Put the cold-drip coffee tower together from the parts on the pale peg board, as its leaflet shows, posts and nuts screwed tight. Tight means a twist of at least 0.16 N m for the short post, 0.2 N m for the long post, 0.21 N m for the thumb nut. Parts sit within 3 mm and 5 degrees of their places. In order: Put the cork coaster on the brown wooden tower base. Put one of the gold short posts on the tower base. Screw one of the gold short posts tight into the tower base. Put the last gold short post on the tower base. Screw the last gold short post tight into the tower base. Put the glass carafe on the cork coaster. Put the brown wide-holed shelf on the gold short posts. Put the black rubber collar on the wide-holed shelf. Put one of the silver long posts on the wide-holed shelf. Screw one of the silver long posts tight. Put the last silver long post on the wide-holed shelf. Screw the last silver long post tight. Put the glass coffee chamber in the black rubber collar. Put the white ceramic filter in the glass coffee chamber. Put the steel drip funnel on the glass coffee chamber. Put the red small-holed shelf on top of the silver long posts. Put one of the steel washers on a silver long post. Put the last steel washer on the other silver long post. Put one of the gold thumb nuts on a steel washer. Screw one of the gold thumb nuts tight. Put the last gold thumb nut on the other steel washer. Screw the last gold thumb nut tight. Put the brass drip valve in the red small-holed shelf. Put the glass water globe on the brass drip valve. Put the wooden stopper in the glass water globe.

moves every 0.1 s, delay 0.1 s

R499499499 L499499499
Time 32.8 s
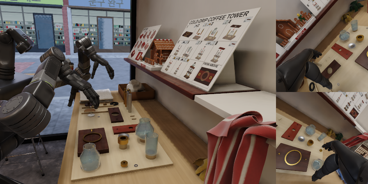C517 R446569437500600499600500498096t515488623i521606624m504606625r487607622l472604602e427552365 L450557523500600500400500502096t515512623i521394624m504394625r487393622l472396602e405562577

R498495499e498495499 L498495499
R497488499500500499500e493484497 L497487499500500499500e498490499
R497479499e489473495 L496477499e497483497
R497473499e487469496 L496472499e498480495
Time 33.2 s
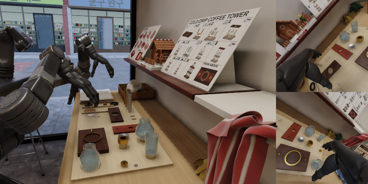C517 R445565437501600499600499498096t515488623i521606624m504606625r487607622l472604602e425545364 L450552524501600500400501502096t515512623i521394624m504394625r487393622l472396602e404558576

R498471499e487468497 L498472499e499478494
R499476499e489473497 L500477499e498481495
R501479499e490475497 L501479499e498482496
R501483499e492480497 L501482498e497484497
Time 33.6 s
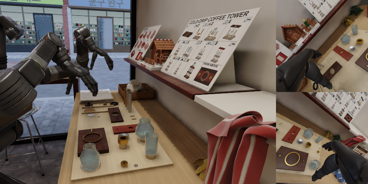C517 R445554437501600499600499498096t515488623i521606624m504606625r487607622l472604602e420532363 L449541524501600500400501502096t515512623i521394624m504394625r487393622l472396602e403549574

R500484498e492480497 L501484499e497485497
R500487499e492481497 L500487499e495486498
R500495499500500501500e495489498 L500494499e496494500
L500499499500500500500e499498499
